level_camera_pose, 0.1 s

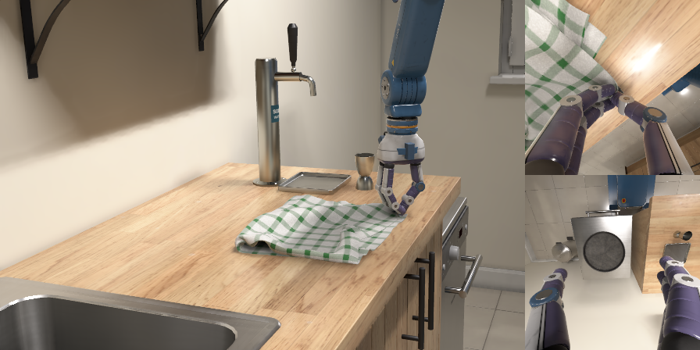R 375 6 1960, 0 100 0, -41 0 -91, 126, tips 0 -75 146, 12 74 147, -12 74 147. L 256 407 1387, -2 100 -1, 96 2 27, 0, tips 0 5 145, 12 -4 146, -12 -2 146. Camera 1340, -1 23 97, 100 4 0
R594502740500600500459500409126t500500500i500500500m500500500 L564602597498600499596502527000t500500500i500500500m500500500

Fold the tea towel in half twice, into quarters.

L564602597498600499596502527018t500516501i500485501m500488500
